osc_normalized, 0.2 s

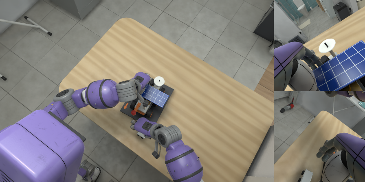R 414 -82 80, -1 0 -100, 0 100 0, 62, tips 15 8 125, 24 85 125, 6 85 126, -10 40 66. L 574 25 138, 1 -1 -100, -99 -10 -1, 62, tips 16 -6 125, 24 -83 126, 6 -83 126, -10 -40 66. Base. Camera 271 -150 1058, 28 19 -94, 58 -82 0

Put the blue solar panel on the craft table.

[0.000, 0.000, 0.000, 0.000, 0.000, 0.000, -0.30, 0.000, 0.000, 0.000, 0.000, 0.000, 0.000, 0.000, 0.000, 0.000, 0.000, 0.000, 0.000, -0.002, 0.000, 0.001, 0.010, 0.012, 0.002, 0.01, 0.002, -0.046, -0.003, -0.005, 0.002, 0.001, 0.000, 0.003, -0.004, 0.005, 0.000, -0.017, 0.000, 0.000, 0.000]
